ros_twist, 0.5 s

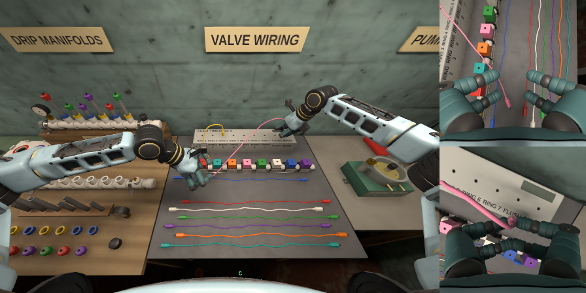R 609 -286 135, 27 15 -95, 40 -91 -3, 6, tips 19 -11 107, 19 10 107, -19 5 106, -19 -4 106. L 396 40 154, 10 -59 -80, -99 -9 -5, 35, tips 19 26 110, 19 -26 110, -19 -25 110, -19 25 110. Base. Head 0 49. Camera 132 -1 592, 66 0 -75, 0 -100 0

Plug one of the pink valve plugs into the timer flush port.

right_twist: {linear: {x: 0.018, y: 0.001, z: -0.054}, angular: {x: -0.01, y: 0.00, z: -0.02}}
right_gripper: {position: 0.000}
right_thumb: {thumb_x: 0.000, thumb_y: 0.000, thumb_z: 0.000}
right_index: {index_x: 0.000, index_y: 0.000, index_z: 0.000}
right_middle: {middle_x: 0.000, middle_y: 0.000, middle_z: 0.000}
right_ring: {ring_x: 0.000, ring_y: 0.000, ring_z: 0.000}
left_twist: {linear: {x: -0.014, y: 0.060, z: 0.001}, angular: {x: 0.73, y: 0.07, z: -0.04}}
left_gripper: {position: 0.035}
left_thumb: {thumb_x: 0.000, thumb_y: 0.000, thumb_z: 0.000}
left_index: {index_x: 0.000, index_y: 0.000, index_z: 0.000}
left_middle: {middle_x: 0.000, middle_y: 0.000, middle_z: 0.000}
left_ring: {ring_x: 0.000, ring_y: 0.000, ring_z: 0.000}
cmd_vel: {linear: {x: 0.000, y: 0.000}, angular: {z: 0.000}}
head: {pan: 0.00, tilt: 0.00}
